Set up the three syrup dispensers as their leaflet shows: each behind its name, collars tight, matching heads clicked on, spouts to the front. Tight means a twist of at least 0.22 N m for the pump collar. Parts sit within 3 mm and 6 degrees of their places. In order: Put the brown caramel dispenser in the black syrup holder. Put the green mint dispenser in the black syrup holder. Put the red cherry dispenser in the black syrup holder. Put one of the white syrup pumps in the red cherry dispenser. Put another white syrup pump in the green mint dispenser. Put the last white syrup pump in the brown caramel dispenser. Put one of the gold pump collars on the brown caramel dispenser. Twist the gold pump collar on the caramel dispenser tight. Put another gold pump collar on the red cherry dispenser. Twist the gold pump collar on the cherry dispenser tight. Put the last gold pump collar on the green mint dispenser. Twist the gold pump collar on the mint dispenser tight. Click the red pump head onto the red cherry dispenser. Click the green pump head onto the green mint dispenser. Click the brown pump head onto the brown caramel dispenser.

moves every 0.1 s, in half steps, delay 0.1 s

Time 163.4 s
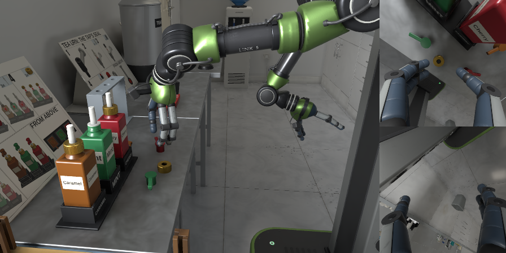C524 R615621508566574507437550560126t500425646i512574647m488574647e598507514 L480584427491600500446495584052t500535645i512466647m488466646e578507405

L507538502502440490500
hold
hold
hold
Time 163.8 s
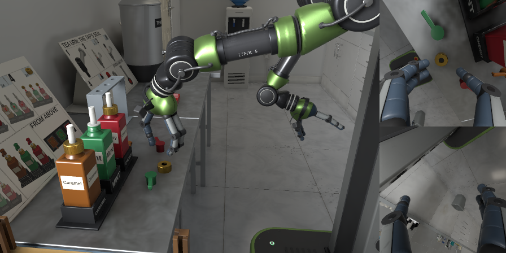C524 R615621508566574507437550560126t500425646i512574647m488574647e598507514 L481591427500600500420500560052t500535645i512466647m488466646e577507406

L503500500500498500500
hold
hold
hold
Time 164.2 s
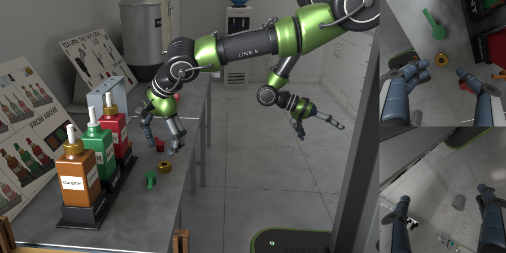C524 R615621508566574507437550560126t500425646i512574647m488574647e598507514 L482591428500600500417500556052t500535645i512466647m488466646e577507406

hold
hold
hold
L502500499
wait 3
L500522500
L502546499
L502560499
L502556499
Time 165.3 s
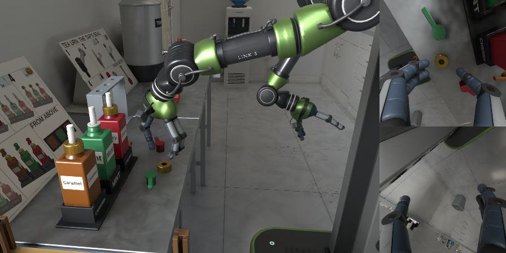C524 R615621508566574507437550560126t500425646i512574647m488574647e598507514 L482593427500600500417500556052t500535645i512466647m488466646e575507406

L503546500
L503534500
L503520500
hold
